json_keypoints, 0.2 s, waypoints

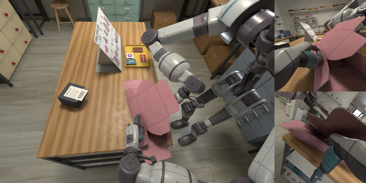R 478 19 836, 9 0 -100, 100 -2 9, 119, tips 22 -14 152, 30 129 154, 6 129 155. L 645 83 835, -47 -30 -83, -7 95 -30, 0, tips 44 -96 117, 40 -137 149, 8 -50 80. Base. Camera 774 295 1574, -21 -52 -83, -96 29 6
{"right": {"points": [467.3, 18.7, 955.8, 409.0, 20.3, 830.0, 547.4, 17.2, 842.6], "thumb": [21.6, -13.6, 151.9], "index": [29.6, 128.6, 153.9], "middle": [5.7, 128.6, 154.8]}, "left": {"points": [701.1, 119.0, 935.1, 643.9, 92.9, 832.3, 645.3, 73.9, 838.3], "thumb": [44.3, -95.8, 116.7], "index": [39.6, -137.4, 149.1], "middle": [7.7, -50.1, 80.2]}, "base": [0.0, 0.0, 0.000]}

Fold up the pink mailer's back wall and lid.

{"right": {"points": [471.1, 18.0, 949.9, 408.2, 19.9, 826.3, 547.0, 17.1, 833.9], "thumb": [21.6, -13.2, 152.2], "index": [29.6, 129.9, 153.7], "middle": [5.8, 125.1, 156.1]}, "left": {"points": [692.6, 117.2, 926.9, 635.4, 93.2, 823.7, 636.4, 74.1, 829.5], "thumb": [45.0, -96.2, 117.0], "index": [42.2, -131.9, 151.0], "middle": [7.7, -50.0, 79.8]}, "base": [0.0, 0.1, 0.000]}
